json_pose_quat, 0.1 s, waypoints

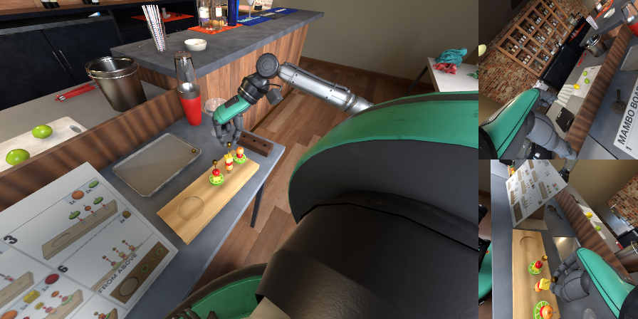R 373 -298 165, -6 3 -100, 51 86 -1, 3, tips 14 33 125, 16 58 126, 7 44 65, -10 42 58, -21 41 52. L 320 422 454, 35 10 -93, -91 28 -31, 96, tips 15 12 123, 21 -106 124, 4 -106 125, -13 -107 122, -28 -104 102. Base. Head -43 46. Camera 78 -55 508, 48 -47 -74, -68 -73 3
{"right": {"position": [0.373, -0.298, 0.165], "rotation": [0.034, -0.266, -0.963, -0.006], "gripper": 0.003, "thumb": [0.014, 0.033, 0.125], "index": [0.016, 0.058, 0.126], "middle": [0.007, 0.044, 0.065], "ring": [-0.010, 0.042, 0.058], "little": [-0.021, 0.041, 0.052]}, "left": {"position": [0.320, 0.422, 0.454], "rotation": [0.172, -0.597, 0.781, -0.066], "gripper": 0.096, "thumb": [0.015, 0.012, 0.123], "index": [0.021, -0.106, 0.124], "middle": [0.004, -0.106, 0.125], "ring": [-0.013, -0.107, 0.122], "little": [-0.028, -0.104, 0.102]}, "base": [0.000, 0.000, 0.000], "head": [-0.746, 0.798]}

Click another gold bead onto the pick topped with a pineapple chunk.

{"right": {"position": [0.373, -0.298, 0.159], "rotation": [0.036, -0.267, -0.963, -0.005], "gripper": 0.000, "thumb": [0.016, 0.041, 0.122], "index": [0.017, 0.051, 0.124], "ring": [-0.011, 0.043, 0.057]}, "left": {"position": [0.321, 0.422, 0.454], "rotation": [0.172, -0.597, 0.781, -0.063]}, "base": [0.000, 0.001, -0.001]}
